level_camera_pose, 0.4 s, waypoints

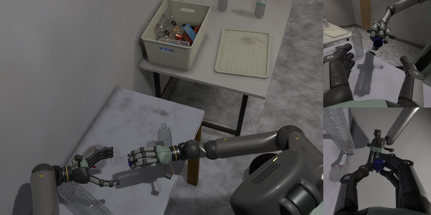R -169 1083 638, -97 -8 -25, 13 -97 -20, 25, tips 0 -19 144, 23 12 144, 0 24 147, -23 12 145. L -249 1086 620, 95 17 25, 25 0 -97, 114, tips 0 67 146, 23 -66 147, 0 -65 147, -23 -65 147. Camera 1296, -4 77 64, 100 6 0
R458771410403492475513403480025t500500500i500500500m500500500r500500500 L438771405595517525525500403114t500500500i500500500m500500500r500500500

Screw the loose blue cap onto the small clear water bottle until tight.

R460761412404518476507435424011t500504499i500502501m500488497r500501500 L438771405595518525525500403113t500498500i500504500m500501500r500503500
